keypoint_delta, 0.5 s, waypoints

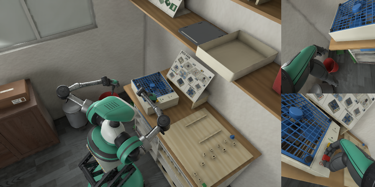R 88 1361 1121, 0 100 0, 92 0 38, 17, tips 15 29 124, 24 61 126, 7 62 125, -10 42 56, -22 42 51. L -237 1325 1243, 0 100 1, -43 1 -90, 96, tips 15 12 123, 21 -106 124, 4 -106 125, -13 -107 122, -28 -104 102. Base. Camera 2271, 0 74 67, 100 1 0

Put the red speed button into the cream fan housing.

R500501500513500505487500494t501500500i500499500m500499500r500500500l501500500 L500500500 B500500500
